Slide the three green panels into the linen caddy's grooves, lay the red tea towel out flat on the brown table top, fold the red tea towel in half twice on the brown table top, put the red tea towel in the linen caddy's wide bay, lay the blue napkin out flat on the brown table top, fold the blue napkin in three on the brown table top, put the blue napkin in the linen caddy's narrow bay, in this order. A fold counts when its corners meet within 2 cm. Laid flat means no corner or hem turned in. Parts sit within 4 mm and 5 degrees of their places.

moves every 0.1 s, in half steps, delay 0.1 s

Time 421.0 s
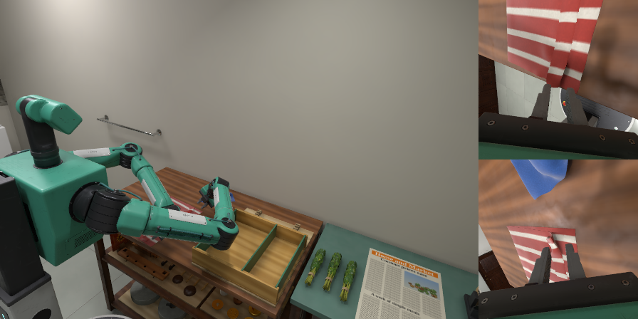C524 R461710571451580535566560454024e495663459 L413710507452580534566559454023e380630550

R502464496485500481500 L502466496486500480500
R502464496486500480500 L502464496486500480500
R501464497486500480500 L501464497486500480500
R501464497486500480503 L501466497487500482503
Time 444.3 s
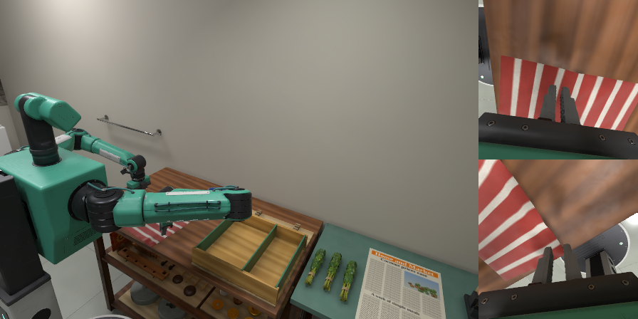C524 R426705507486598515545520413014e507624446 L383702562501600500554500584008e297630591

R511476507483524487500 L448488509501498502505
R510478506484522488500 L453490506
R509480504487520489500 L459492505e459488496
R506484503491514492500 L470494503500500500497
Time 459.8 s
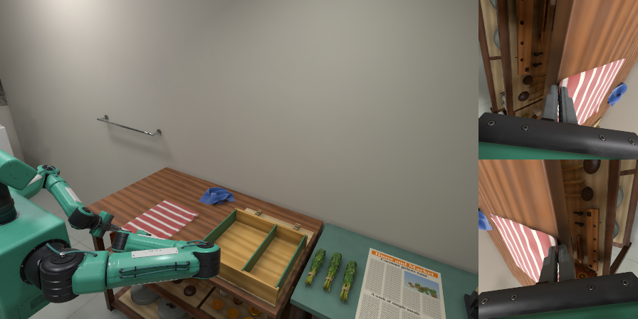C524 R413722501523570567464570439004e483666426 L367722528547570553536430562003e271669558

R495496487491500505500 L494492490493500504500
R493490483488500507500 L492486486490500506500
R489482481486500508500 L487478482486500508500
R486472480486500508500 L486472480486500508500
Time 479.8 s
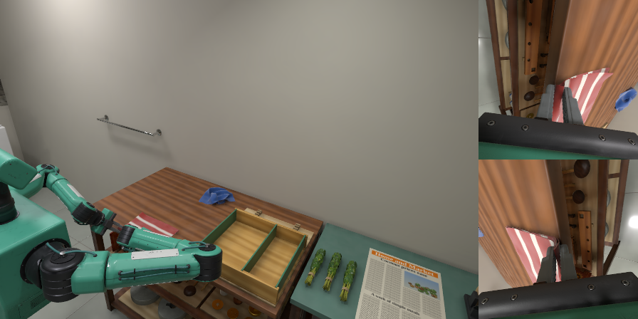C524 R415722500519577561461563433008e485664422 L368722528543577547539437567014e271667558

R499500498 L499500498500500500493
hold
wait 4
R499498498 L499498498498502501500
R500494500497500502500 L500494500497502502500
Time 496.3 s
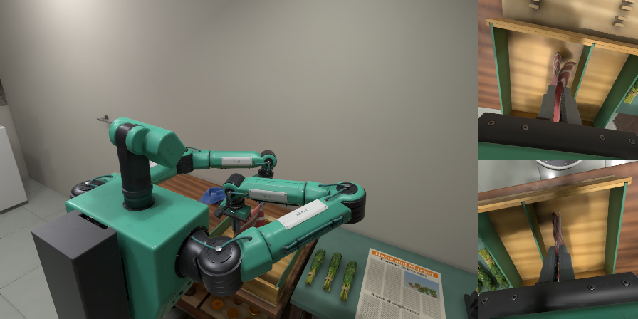C524 R509672472507599512413500550004e586602423 L537672520493599488587500450011e447622523

R506500494 L504498495
R509500492 L509498492
R512500489 L513500490
R515500487 L517500486
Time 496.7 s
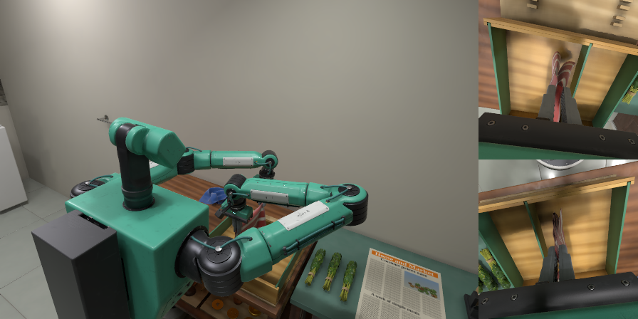C524 R511672471507599512413500550004e587603420 L538672519493599488587500450011e449622522

R520500486 L519500485
R523498484 L522498485
R523500484 L523498484
R522500485 L522500483
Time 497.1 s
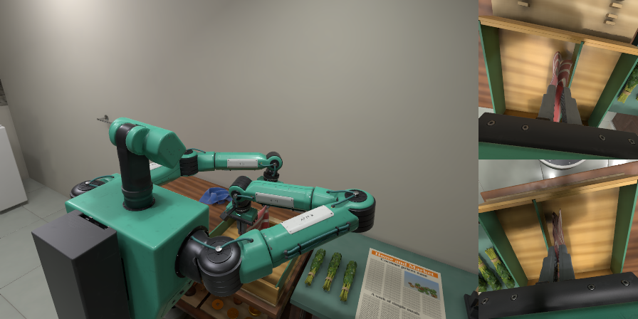C524 R516672468507599512413500550004e590604414 L543672516493599488587500450011e454622518

R520500486 L519500485
R518500487 L516500488
R515500489 L515498489
R511500491 L511498491
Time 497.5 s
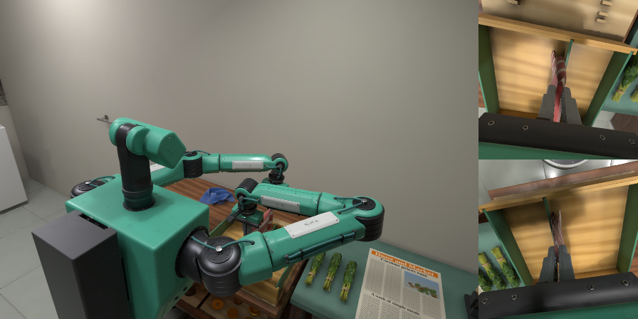C524 R521673466507599512413500550004e592605407 L548672513493599488587500450011e459622514

R506500494 L506500494
R501500497 L501500497
R499502498 L499502498
R497502499 L497502499
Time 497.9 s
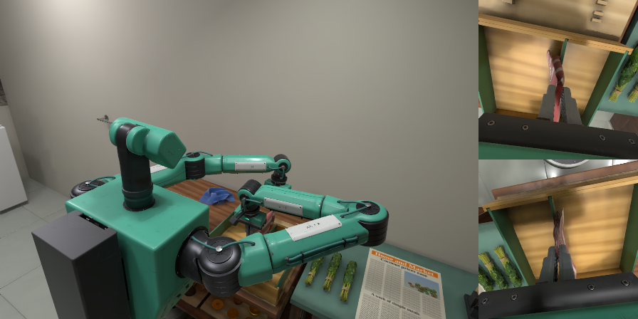C524 R523673465507599512413500550004e593606405 L550673512493599488587500450011e461622512

R495506498 L496506500
R492510502 L492508502
R489510504e496500514 L487510505
R485508506 L483508507
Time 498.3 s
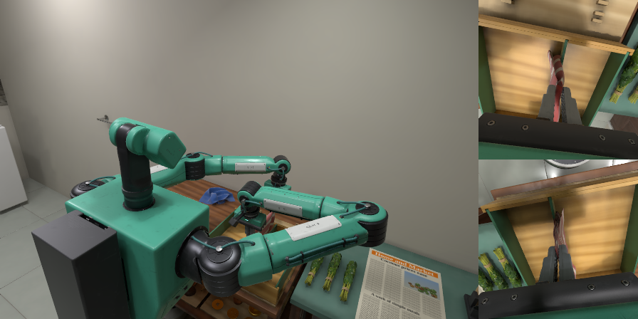C524 R522675465507599512413500550004e593607405 L550674512493599488587500450011e461623512

R482504508 L482504508
R481502506500502500500 L482500508
R482500508 L481500506
R482502508 L480500509
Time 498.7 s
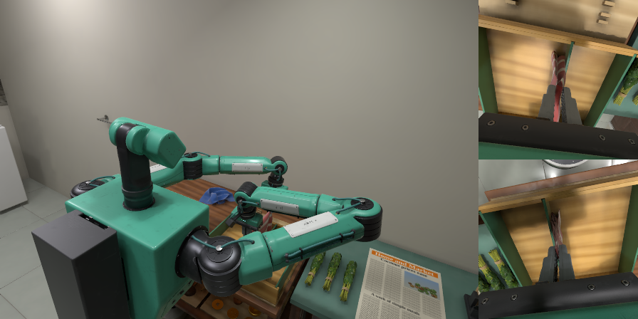C524 R519676466507599512414500550004e592607410 L547676514493599488587500450011e458624515

R480502509 L480502509
R482500508 L482502508
R482500508 L482500508
R482500508 L482498508
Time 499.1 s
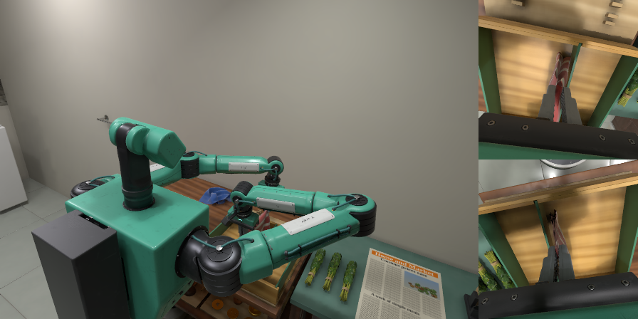C524 R516677468507599512414500550004e590607415 L544677516493599488587500450011e454624518

R482500508 L481500506
R482502508 L480500509
R483502507 L482500508
R485500506 L485500506
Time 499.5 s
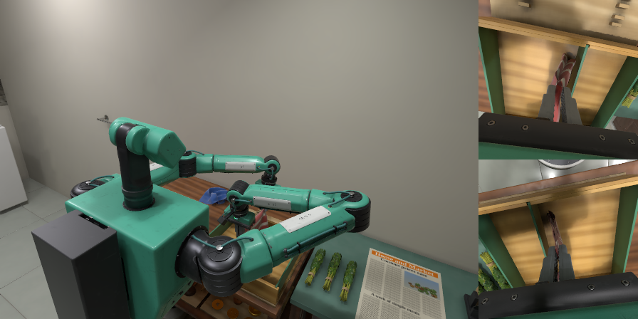C524 R513678470507599512414500550004e588607419 L540677518493599489587500450011e451625521

R489498504 L489500504
R492498502 L492498502
hold
hold
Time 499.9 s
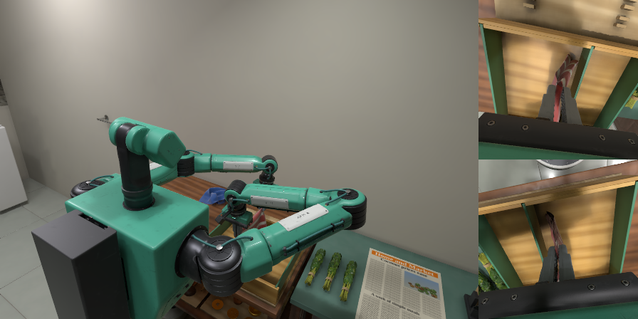C524 R511678471507599512414500550004e587607422 L538677519493599488587500450011e449625522

hold
R497500499 L497500499
R497502499 L497502499
R496506498 L496506498
R498510497 L498510497
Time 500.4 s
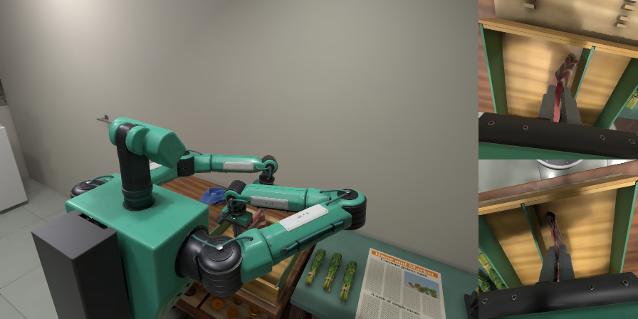C524 R511678472507599512414500550004e587607422 L538678519493599488587500450011e449625522

R499514498e500504500 L499514498
R501516497 L501514497
R501516497 L501516497
R499514498 L501514497
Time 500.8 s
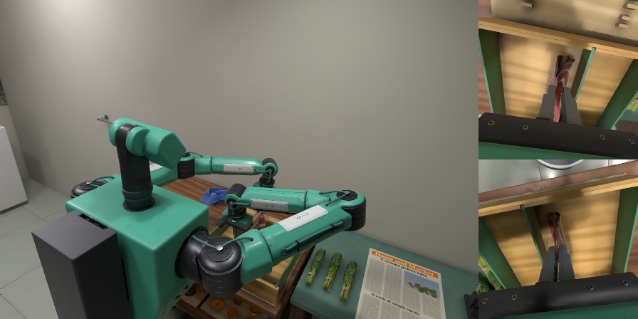C524 R511682471507599512414500550004e587608422 L539681519493599488587500450011e449627522

R499514498 L499514498
R498512497 L499512498
R498508497 L497508499
R499504498 L497504499
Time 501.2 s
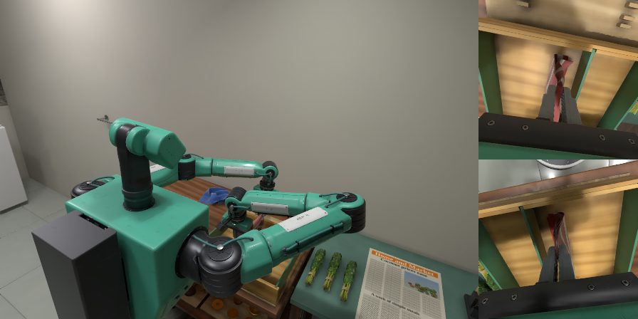C524 R512685471507599512414500550004e588611422 L539685519493599488587500450011e450629521

hold
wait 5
R496498500
hold
hold
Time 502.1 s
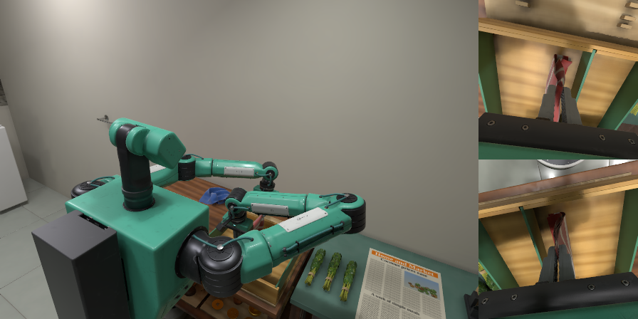C524 R512685471507599512414500550004e588611422 L539685519493599488587500450011e450629521

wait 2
R499496498 L498496497
R501494497 L498494497
R502490496500498500500 L499490498
R504488495 L501488497500498500500
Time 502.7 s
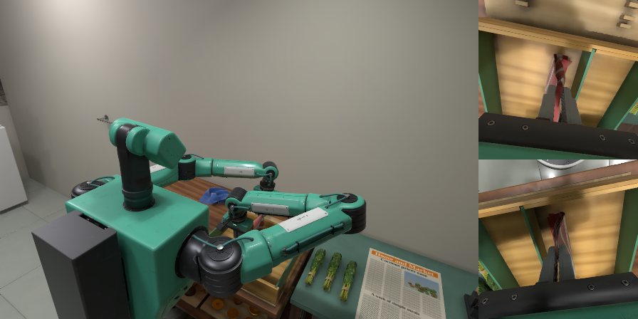C524 R512685471507599512414500550004e588611422 L540685518493599488587500450011e450629521

R506486494500498500500 L502484496
R507486492500498500500 L504484495500498500500
R508488491500496500500 L506486494500496500500
R511490491 L505488493
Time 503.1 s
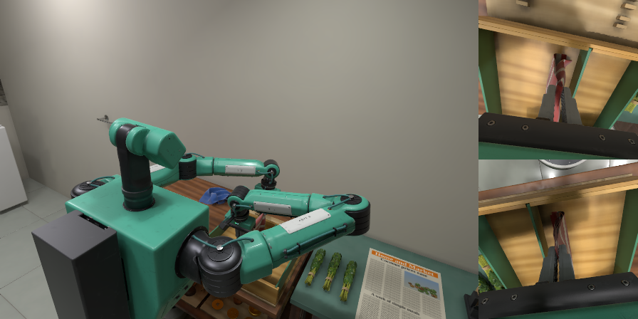C524 R514682469506599512412500548004e589610418 L541682518493599488587501451011e451628520

R511494491500498500500 L507492492499498498500
R513496490 L509496492499498498500
R513498490500498500500 L509498492500496500500
R515498489499496498500 L509498492
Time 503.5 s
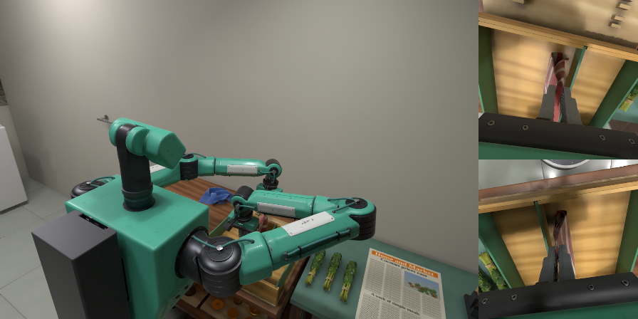C524 R517681468506599512412500547004e591610414 L543681517493599487588500453011e453627519

R513500490 L507500492500498500500
R511502491500498500500 L505502493
R506508494 L502508496
R501514497e501504497 L501514497
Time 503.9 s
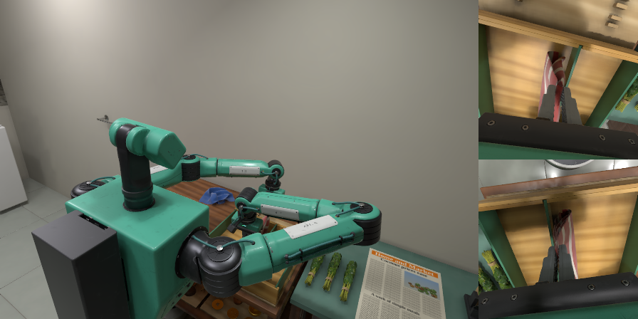C524 R521682466506599512411500545004e593610409 L545682515493599487589500455011e455627517

R496516500 L499514498
R496512500 L496512500
R496508500502502499500 L496508500
R496504498
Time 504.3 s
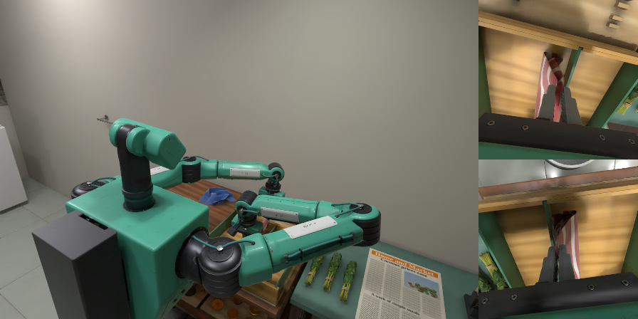C524 R521685466506599512411500545004e593611410 L546685515493599487589500455011e456629516

L497500499
R497500499
hold
hold
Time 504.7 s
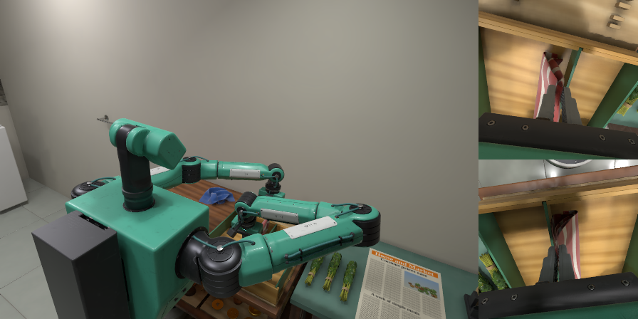C524 R521686466507599513411500546004e593612410 L546685515493599487589500455011e456629516

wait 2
R496498500 L495500498
R494498501 L493500499
R490502503499500498500 L490502503501500497500
R487506505 L487504505
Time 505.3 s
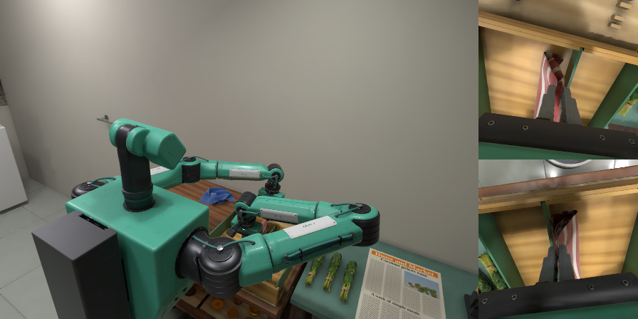C524 R520686466507599513411500546004e592612410 L545686515493599487589500455011e455630517

R482508508498500497500 L482508508498500497500
R477508508498500497500 L480510509497500495500
R476510511497502495500 L478510510497500495500
R475512512497502495500 L476510511497502495500
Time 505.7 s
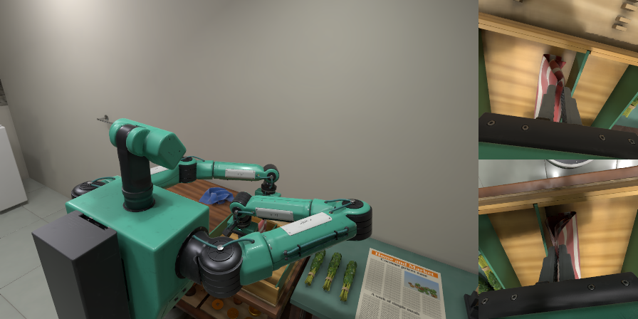C524 R516688468509599511411503545004e590612417 L542688517497599486589497455011e451631520

R475512512497500495500 L475510512
R475512512498500497500 L475512512497500495500
R476512511498500497500 L476514511497500495500
R477514513499502494500 L476514511497500495500
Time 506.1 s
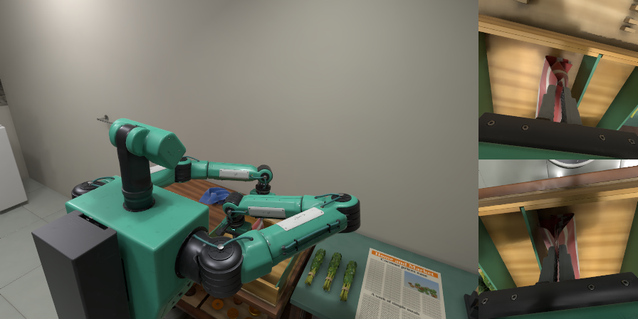C524 R512691471512599509411507546004e586614426 L537691520500599484589493454011e445634524

R477516513499502494500 L478514510497500495500
R476516511497500495500e474504540 L479516512497500495500
R478518510497500495500 L480518509497502495500
R480518509496500493500 L480520509497502495500
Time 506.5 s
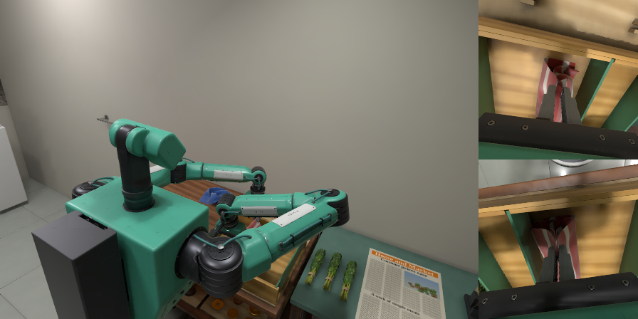C524 R507695474516598507412511546004e581615434 L533695522503598482588489454011e439637528

R480520509496502493500 L480518509497500495500
R480520509497502495500 L481518511497500495500
R480520509499500494500 L482518508496500493500
R480520509499500494500 L481520506497500495500
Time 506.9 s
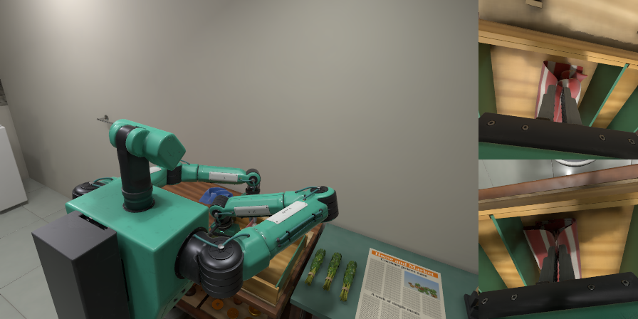C524 R503700476521598505413516547004e575617442 L529699525507598480587484454011e433640530

R480520509497500495500 L480518509499500494500
R483518510497500495500 L480518509499500494500
R482518508497500495500 L483518507497500495500
R482516508497502495500 L483516507497502495500
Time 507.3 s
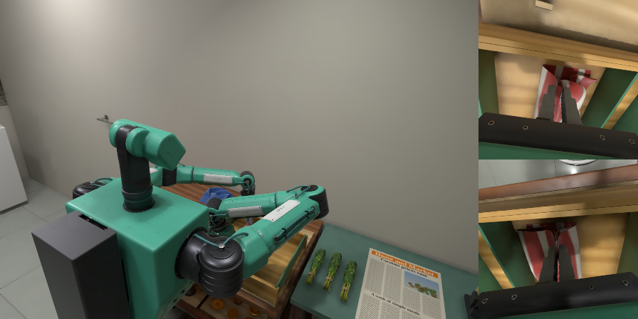C524 R500704478525597503414521546004e570620449 L526704527512597478586479454011e427644532

R484512504 L487512505
R490508503500500496500 L489510504498500497500
R494506501 L492506502
L496504500
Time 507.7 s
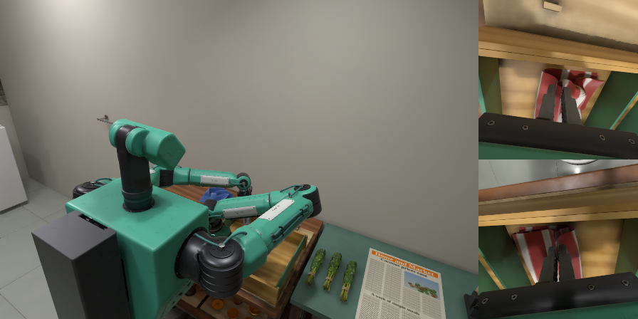C524 R497707480528596501415524546004e565622453 L523707528514596476585476454011e423646533

R497500499
hold
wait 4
R501500497
hold
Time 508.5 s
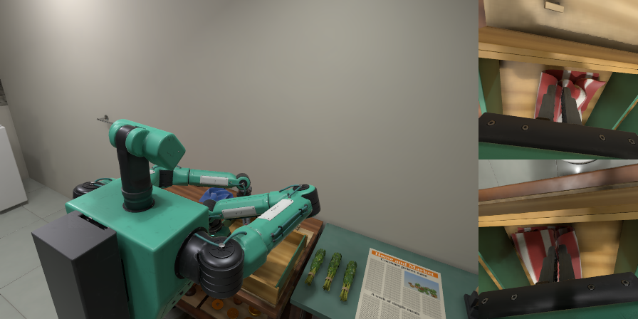C524 R497707480528596502415524546004e564623454 L523707528514596476585476454011e422647533

hold
hold
R497498499
R496498500 L497498499
R492498502 L494498501
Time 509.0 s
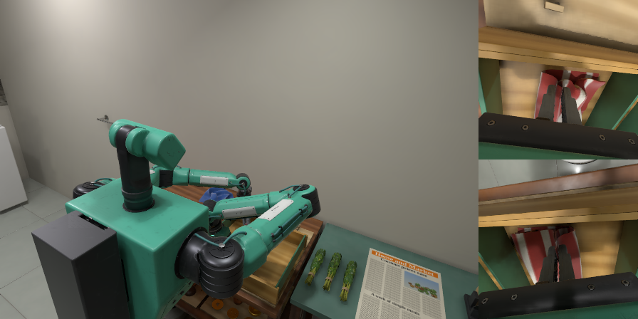C524 R497707480528596502415524546004e565623454 L523707528514596476585476454011e422647533

R489500504 L489498504
R487500505501502502500 L487500505501500502500
R485498506 L485500506
R485498506 L485498506501502502500
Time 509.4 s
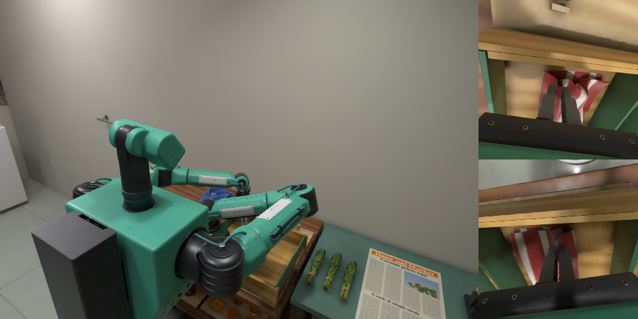C524 R494708481527596502415523547004e563623455 L521707529514596477586477454011e421647534

R485500506501500502500 L485498506
R485500506 L487498505
R485500506 L487500505501500502500
R486498508501502502500e489498509 L485500506
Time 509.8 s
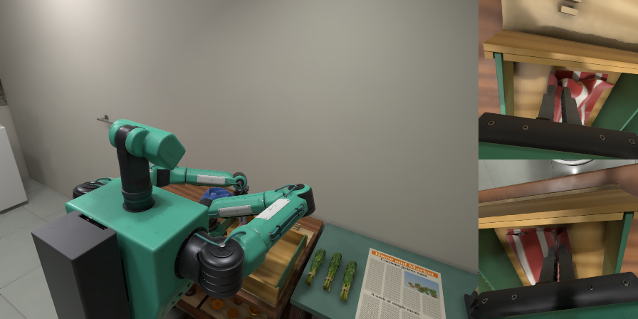C524 R491708483526596502415522547004e561624457 L518707531513596477585477453011e419647535

R486498508 L486498508501502502500
R485498506 L488498507
R486500503 L490500503501500502500
R492498502501500502500 L492498502
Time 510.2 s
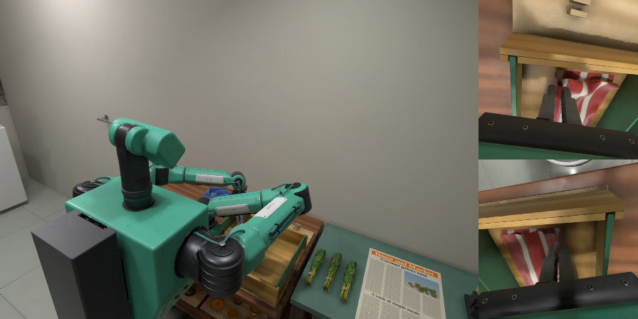C524 R488708485525597502415521548004e559624459 L515708533511597477585479452011e417646535

R497500502 L496496500
hold
R499498498
L499498498
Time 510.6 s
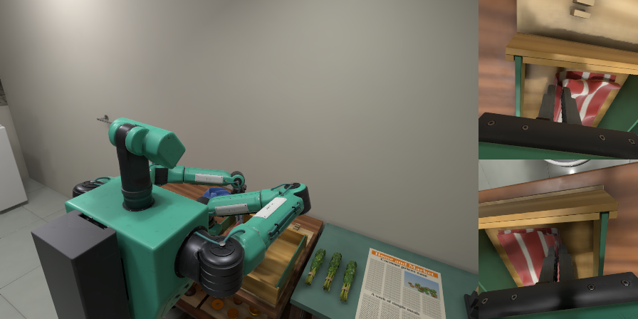C524 R488708485525597502415521548004e558624459 L515707533511597477585479452011e416646535

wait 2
R499500498 L499500498503500501500
R499502498499500498500 L497500499
R501502497499498498500 L496502500502498503500
R501504497499498498500 L494502501503496505500
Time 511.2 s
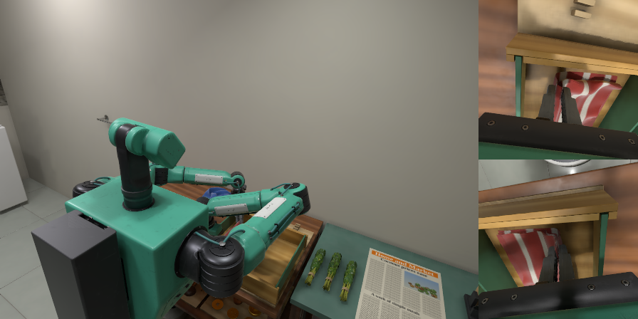C524 R488708485525597502415521548004e558624459 L514708533511597478586480452011e416646535

R499506498499496498500 L494504501504496507500
R499506498498496497500 L494506501505496509500
R499506498500496496500 L491508500505496509500
R499506498500496496500 L491506500505496509500
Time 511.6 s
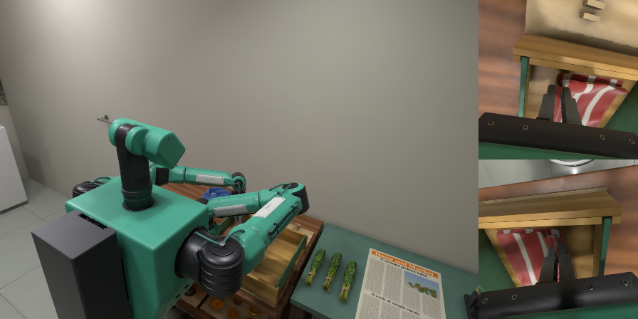C524 R488710485527596502414523545004e557625460 L513709534506598481588486454011e417645535

R499506498498496497500 L492506502504496507500
R499504498 L494504501504498507500
R501502497499498498500 L494504501503498505500
R501502497 L496500500502498503500
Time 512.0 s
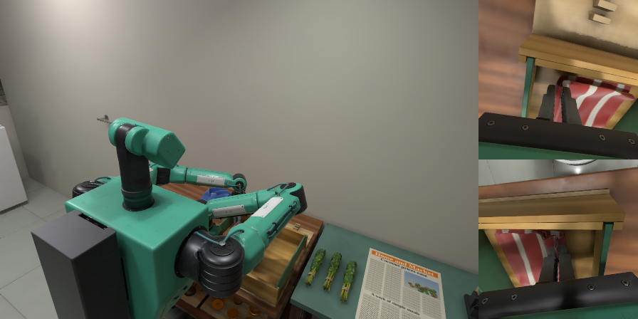C524 R488711485529596501413525543004e555626461 L512711534501599484589492456011e419644535

hold
L499498498
hold
R499498498
hold
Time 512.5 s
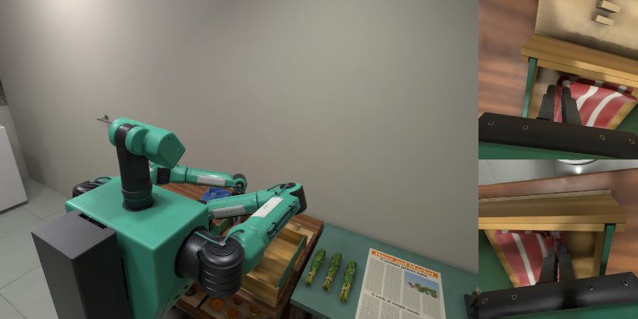C524 R488711485529596501413526542004e555626461 L511711535500599485590493457011e419644535

hold
hold
L501498497
R501498497500500500515 L502498496500500500514
R502498496500500500508 L502498496
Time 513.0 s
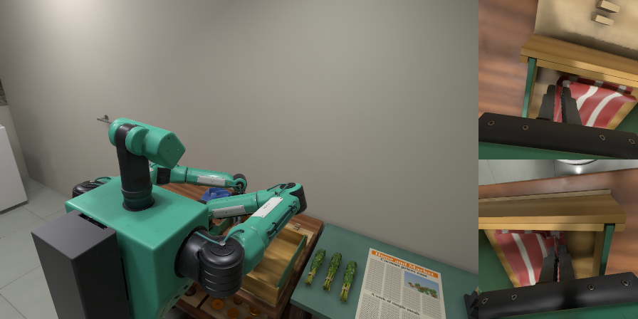C524 R488711485529596501413526542004e555626461 L512711535500599485590493457011e419644535

R502498496500500500509 L504496495500500500505
R502498496 L504496495
R502498496500500500511 L504496495500500500503
hold
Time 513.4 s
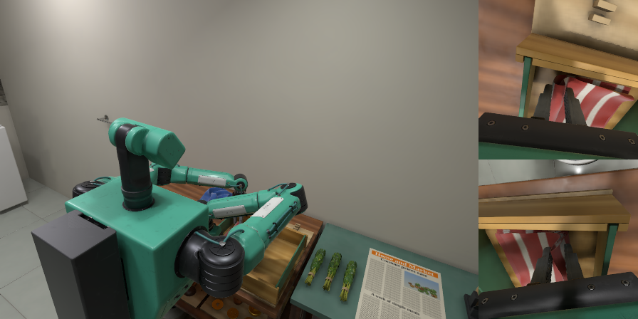C524 R488711485529596501413526542025e556626461 L512711534500599484590493457020e420644534

R501498497
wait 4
R499496498 L501496497
R499492498 L501492497
R497488499 L501486497
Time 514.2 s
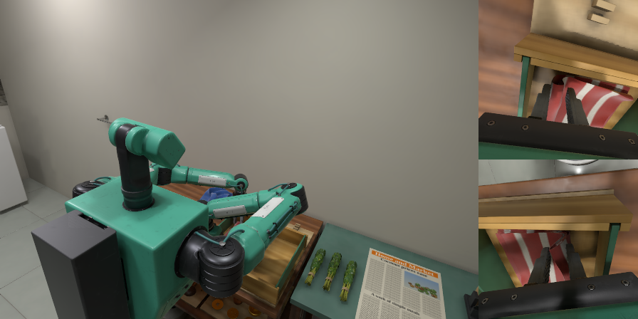C524 R488711485529596501413526542025e556625461 L513711534500599484590493457024e421644534

R497484499 L499482498
R497476499 L499476498
R496470500 L498470497
R494464501 L496464498
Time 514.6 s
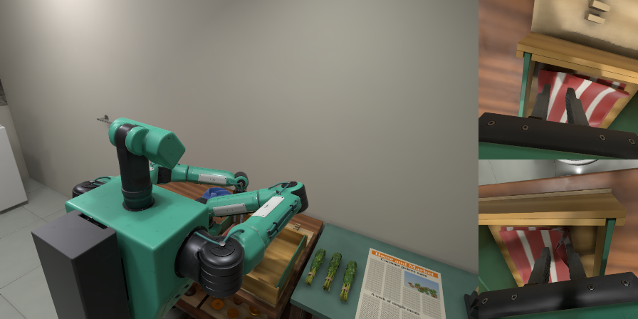C524 R488708485529596501413526542025e556624461 L513707534500599484590493457024e420642535

R492462502 L496462500
R492460502 L494458501
R490458503 L492458502
R492458502 L490458503
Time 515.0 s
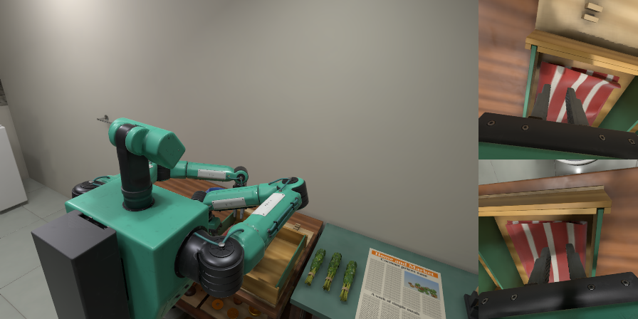C524 R487700486529596501413526542025e556619461 L512700534500599484590493457024e419639536

R492460502 L490460503
R492464502 L492464502
R492470502 L494470501
R496476500 L494474501
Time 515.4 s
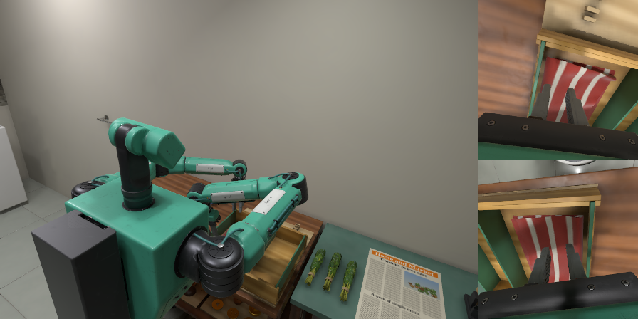C524 R485692487529596501413526542025e555615461 L510691535500599484590493457024e417635537

R496480500 L496480500
R497486499 L497486499
R499492498 L497490499
R499496498
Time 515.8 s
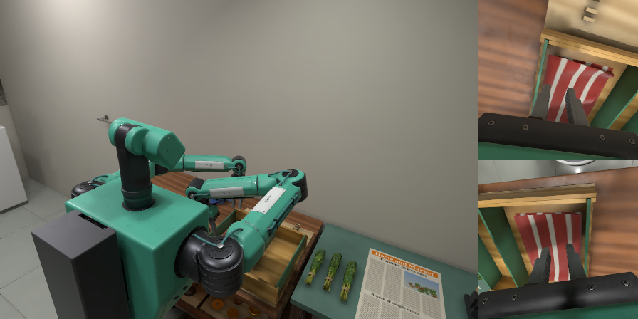C524 R484688487529596501413526542025e554612461 L510687536500599484590493457024e417633537

hold
hold
hold
R506498494500498500500e506494494 L503502494
R512496489499494503500 L509504488502502499496
